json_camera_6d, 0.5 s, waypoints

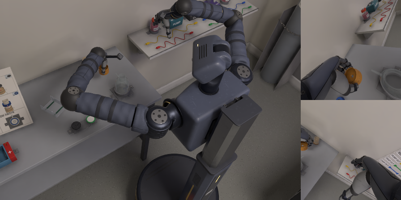R 59 -356 1472, -8 62 78, -58 -67 47, 96, tips 15 -12 123, 21 106 124, 4 106 125, -13 107 122, -28 104 102. L -249 -171 1559, -8 62 78, 6 79 -61, 46, tips 16 -18 124, 22 -79 125, 4 -79 126, -12 -72 122, -27 -74 109. Base. Camera 2063, 8 -62 -78
{"right": {"position": [0.059, -0.356, 1.472], "rotation": [-0.813, 0.415, -0.408, -0.576, -0.670, 0.468], "gripper": 0.096, "thumb": [0.015, -0.012, 0.123], "index": [0.021, 0.106, 0.124], "middle": [0.004, 0.106, 0.125], "ring": [-0.013, 0.107, 0.122], "little": [-0.028, 0.104, 0.102]}, "left": {"position": [-0.249, -0.171, 1.559], "rotation": [0.995, 0.004, 0.100, 0.058, 0.788, -0.613], "gripper": 0.046, "thumb": [0.016, -0.018, 0.124], "index": [0.022, -0.079, 0.125], "middle": [0.004, -0.079, 0.126], "ring": [-0.012, -0.072, 0.122], "little": [-0.027, -0.074, 0.109]}, "base": [0.000, 0.000, 0.000]}

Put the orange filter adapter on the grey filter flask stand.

{"right": {"position": [0.059, -0.356, 1.472], "rotation": [-0.813, 0.415, -0.408, -0.576, -0.670, 0.468], "gripper": 0.096, "thumb": [0.015, -0.012, 0.123], "index": [0.021, 0.106, 0.124], "middle": [0.004, 0.106, 0.125], "ring": [-0.013, 0.107, 0.122], "little": [-0.028, 0.104, 0.102]}, "left": {"position": [-0.214, -0.170, 1.493], "rotation": [0.648, -0.566, 0.509, 0.758, 0.547, -0.357], "gripper": 0.031, "thumb": [0.017, -0.039, 0.120], "index": [0.021, -0.067, 0.123], "middle": [0.004, -0.069, 0.123], "ring": [-0.012, -0.072, 0.122], "little": [-0.027, -0.074, 0.109]}, "base": [0.000, 0.000, 0.000]}
